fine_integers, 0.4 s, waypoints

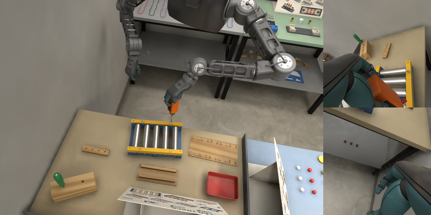R 270 -231 84, -43 0 -90, 90 -1 -43, 23, tips 15 20 124, 15 73 126, 6 43 74, -10 40 66. L 470 119 254, 2 1 -100, -86 50 -1, 36, tips 16 -20 124, 24 -71 125, 7 -71 126, -10 -43 56. Base. Camera 1239 424 1211, -57 -27 -78, -49 87 6
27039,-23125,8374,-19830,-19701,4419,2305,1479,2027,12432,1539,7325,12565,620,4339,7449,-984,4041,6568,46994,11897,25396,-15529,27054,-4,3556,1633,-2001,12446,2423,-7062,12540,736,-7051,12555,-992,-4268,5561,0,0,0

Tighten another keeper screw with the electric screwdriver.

26993,-23141,8376,-19829,-19699,4422,2331,1487,2035,12434,1533,7293,12560,615,4345,7465,-983,4044,6562,46920,12012,24777,-15542,27050,14,2113,1958,-5759,11050,2161,-5063,11942,607,-5091,11776,-994,-4271,5553,9,14,2
